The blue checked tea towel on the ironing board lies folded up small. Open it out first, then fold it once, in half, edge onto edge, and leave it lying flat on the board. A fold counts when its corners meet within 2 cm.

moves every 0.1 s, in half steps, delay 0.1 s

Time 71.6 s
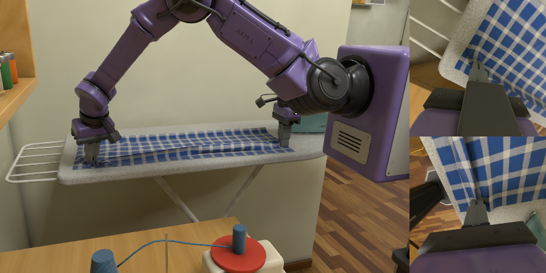C519 R570595506500600499472501596003e652548517 L428594462477593528578500563002e498490417

hold
R500502497500500500510 L496506499500500500510
R503502490500500500508 L488506492500500500508
R504502483500500500510 L483506489500500500513
R505502478 L480502486
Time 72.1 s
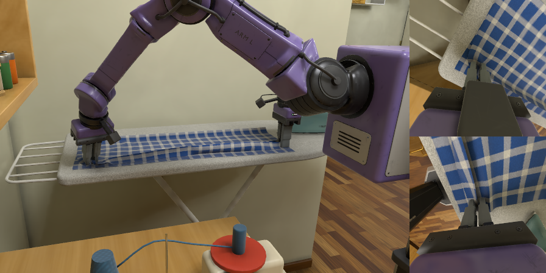C519 R570596506500600500472500596013e652548517 L427594462477593528578500563010e498490417

R504502480500500500511 L483502486500500500520
R504502483 L485504487
R503504487500500500511 L488504490500500500510
R503504490 L491504492
R502504491 L492504494
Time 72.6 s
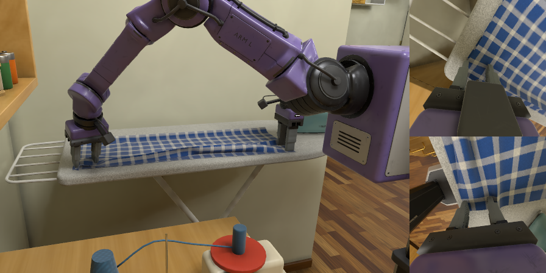C519 R571596503500600500473500596043e653548517 L425594460477593528578500562041e497492416

L494506495
hold
hold
hold
hold
R498474499 L498478499
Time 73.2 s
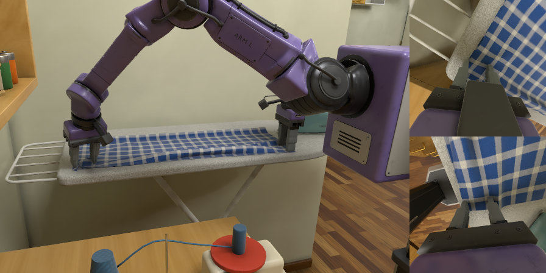C519 R571596502500600500473500596043e653549517 L424594459477593528578500563041e497492415

R498444499 L498448499
R498416499 L498420499
R501408498 L501408498e536452507
R503430500 L503426500e529464509
Le519478511
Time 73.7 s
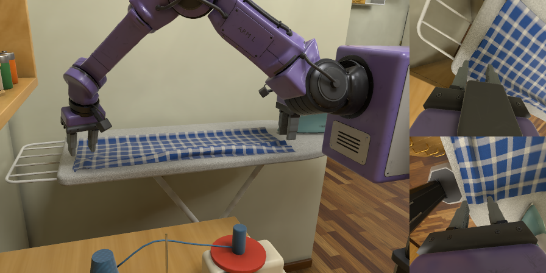C519 R571585502500600500473500596043e652543518 L424584459477593528578500563041e500487415

hold
R497496500
hold
hold
hold
